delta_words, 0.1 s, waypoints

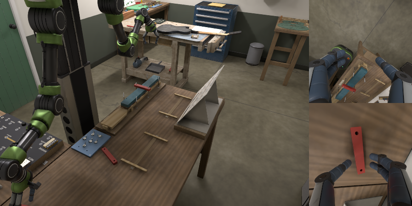R -523 886 520, -5 97 -26, -16 -26 -95, 42, tips 0 -30 145, 12 29 146, -12 29 146. L -20 639 1810, 0 100 0, 100 0 2, 71, tips 0 45 145, 12 -43 146, -12 -44 146. Base. Camera 1787, 1 57 82, 100 -2 0

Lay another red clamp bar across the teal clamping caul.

R down 12 near 3 tipaway 5 ccw 1 tipright 1t500499500i500500500m500500500 L right 0 cw 1 open 1t500501499i500500500m500500500 B500500500
